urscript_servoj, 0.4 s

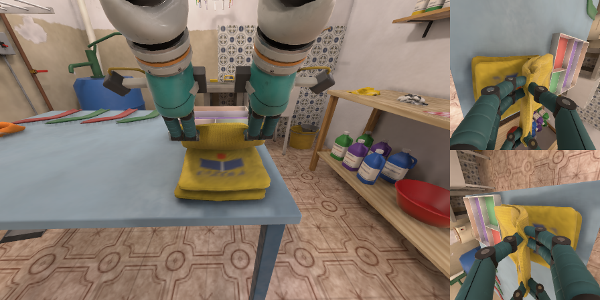R joints 114 42 -110 115 -124 60 110, 501 -56 135, 60 3 -80, -80 -3 -60, 0, tips 0 -10 146, 12 6 147, -12 8 147. L joints 126 36 -125 116 -121 51 124, 495 68 134, 60 2 -80, 80 3 60, 0, tips 0 12 146, 12 -5 147, -12 -5 147. Torso joints 485. Base. Head 0 29. Camera 199 0 249, 88 0 -48, 0 -100 0
servoj([1.9859, 0.7385, -1.9252, 2.0117, -2.1695, 1.0494, 1.9184]) # right
rq_move(255) # right
set_thumb([0.000, -0.010, 0.146]) # right
set_index([0.012, 0.006, 0.147]) # right
set_middle([-0.012, 0.008, 0.147]) # right
servoj([2.2060, 0.6296, -2.1843, 2.0311, -2.1205, 0.8850, 2.1597]) # left
rq_move(255) # left
set_thumb([0.000, 0.012, 0.146]) # left
set_index([0.012, -0.005, 0.147]) # left
set_middle([-0.012, -0.005, 0.147]) # left
set_torso([0.485])
set_base([0.000, 0.000, 0.0000])
set_head([-0.0011, 0.4993])

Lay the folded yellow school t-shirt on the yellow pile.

servoj([1.9599, 0.7156, -1.9497, 2.0466, -2.2488, 1.0734, 2.0014]) # right
set_thumb([0.000, 0.005, 0.138]) # right
set_index([0.012, -0.006, 0.141]) # right
set_middle([-0.012, -0.004, 0.142]) # right
servoj([2.1782, 0.6019, -2.1933, 2.0623, -2.1960, 0.9190, 2.2493]) # left
set_thumb([0.000, -0.004, 0.139]) # left
set_index([0.012, 0.008, 0.141]) # left
set_middle([-0.012, 0.007, 0.141]) # left
set_base([0.000, 0.000, 0.0001])
